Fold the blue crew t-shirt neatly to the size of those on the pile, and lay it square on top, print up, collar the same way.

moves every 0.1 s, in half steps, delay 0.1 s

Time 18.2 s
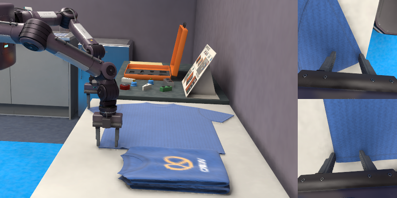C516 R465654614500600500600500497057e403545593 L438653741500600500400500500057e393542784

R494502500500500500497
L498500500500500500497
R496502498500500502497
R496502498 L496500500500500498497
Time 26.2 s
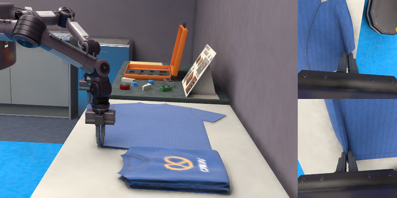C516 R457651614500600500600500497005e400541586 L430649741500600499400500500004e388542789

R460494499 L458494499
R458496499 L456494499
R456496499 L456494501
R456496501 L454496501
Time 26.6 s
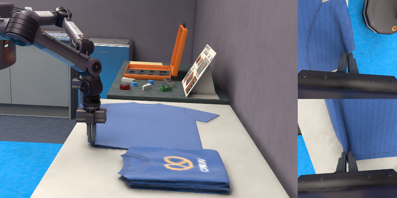C516 R447650614500600500600500497005e395539579 L420648742500600500400500500004e382542794

R456498501 L454498501
R456500499 L456498501
R458500499 L458498499
R460498499 L460498497e480512513
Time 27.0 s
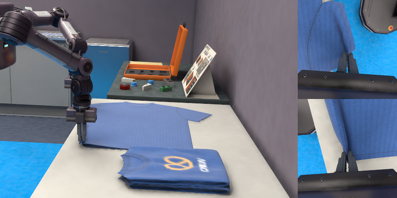C516 R439650614501600500600499497005e392539575 L412647742500600500400500500004e378543797

R462498499 L462498499e482516512
R464500499e486510482 L464500501e486508506
R468500501e486518482 L468500501
R472500501e490514488 L472500501
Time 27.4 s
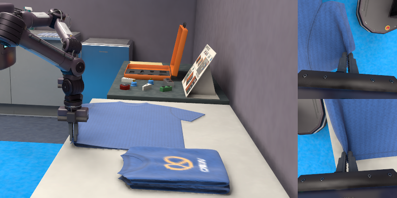C516 R431650614500600500600500497004e387540569 L403647742500600500400500500004e373545800

R476498499 L476500501
R486500500 L486500500
L494498500
R498500500
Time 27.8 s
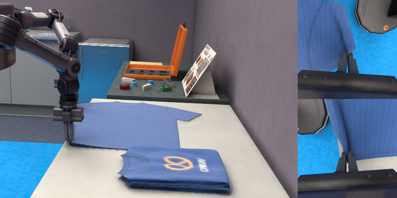C516 R428650614500600500600500497004e385541567 L400648742500600500400500500004e371546801

hold
hold
hold
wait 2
R500494498 L502490498
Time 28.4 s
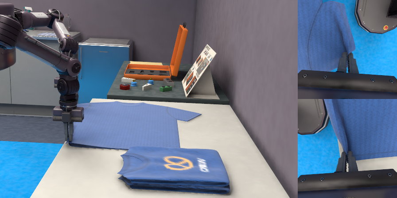C516 R428650614500600500600500497004e385541567 L400647742500600500400500500004e371546801

R500490498 L506482498
R500488498 L508478500
R500488498 L510474500
R502486500 L514472500
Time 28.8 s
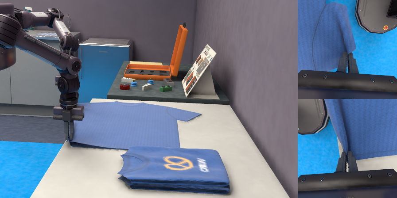C516 R428648614500600500600500497004e385540567 L402644742500600500400500500004e371545801

R502486500 L514470500
R504486500 L518466500
R506486500 L520462499
R508486500 L526458497
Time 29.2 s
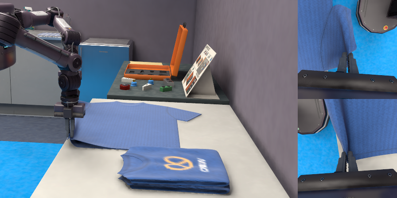C516 R429645614500600500600500497004e385539567 L406637742500600499400500500004e371543801

R508484500 L530454497
R508484498 L534452499e516472490
R510486498 L536454499e520464485
R512486500500500502500 L538458497e523462479
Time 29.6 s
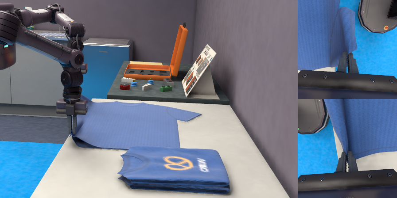C516 R432642614500600500600500497004e385537568 L414625741500600499400500500004e374536799

R510484500 L540460499e521460479
R510484500500500504500 L544462499e521466479
R512486500500500504500 L546464497e525474477
R512488500500500506500 L546470497e525472475
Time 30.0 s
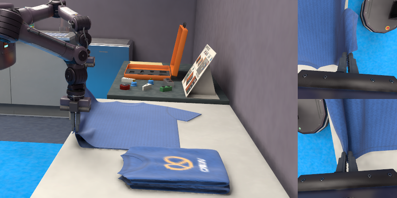C516 R434639614498600500600502497004e386536569 L423618741500600500400500500004e377530796

R510488498500500506500 L546474497e525468471
R510488498500500506500 L544478499500500502500e529476469
R510490500500500508500 L544482499500500504500e533484467
R510492500498498508500 L544488499500500504500
